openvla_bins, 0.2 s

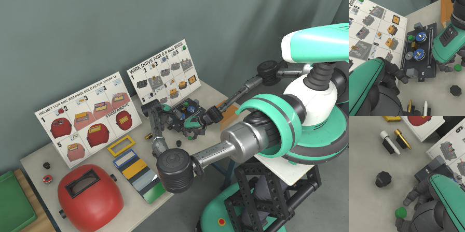R 79 103 1285, 0 69 72, -90 -32 31, 13, tips 15 27 125, 15 66 125, 7 44 74, -10 41 66, -21 39 60. L -43 32 1166, -1 68 73, -28 70 -66, 36, tips 15 -12 124, 15 -81 126, 6 -44 74, -10 -40 66, -21 -39 59. Base. Camera 1032, 0 -68 -73

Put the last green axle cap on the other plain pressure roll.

128 130 130 128 128 128 0 128 130 128 128 126 128 128 128 128 128 128 128 128 128 128 128 128 128 128 128 128 94 128 128 128 128 128 128 128 128 128 128 128 128 128 128 128 128 128 128
